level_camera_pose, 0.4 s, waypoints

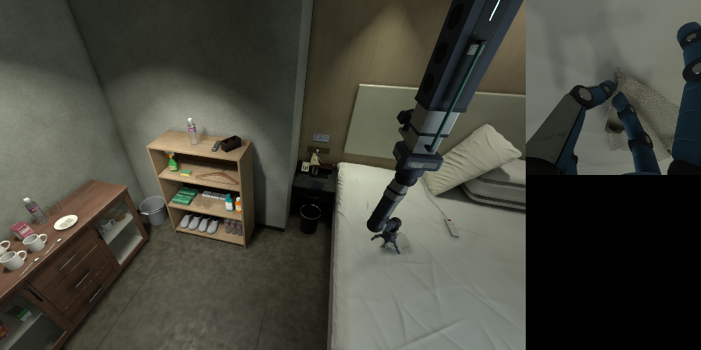R 895 1467 1097, 0 100 0, 65 0 76, 0, tips 0 -7 149, 90 0 145, -2 8 148, -101 0 140. Base. Camera 1529, 0 60 80, 100 0 0
R724867524500600500565500576000t500500500i500500500m500500500r500500500 B500500500

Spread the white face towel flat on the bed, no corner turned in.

R724867525500600500565500576000t500533476i501500500m502459465r499500499 B491510500
